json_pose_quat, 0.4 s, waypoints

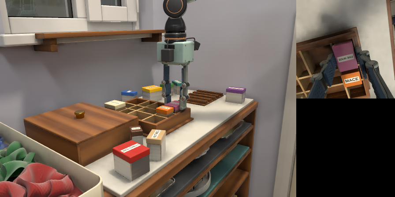R 519 55 863, 0 0 -100, -100 0 0, 44. Camera 112 670 1080, 62 -74 -27, -77 -64 -3
{"arm": {"position": [0.519, 0.055, 0.863], "rotation": [0.001, -0.707, 0.707, -0.002], "gripper": 0.044}}

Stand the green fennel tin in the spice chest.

{"arm": {"position": [0.519, 0.055, 0.870], "rotation": [0.000, -0.707, 0.707, -0.001], "gripper": 0.055}}
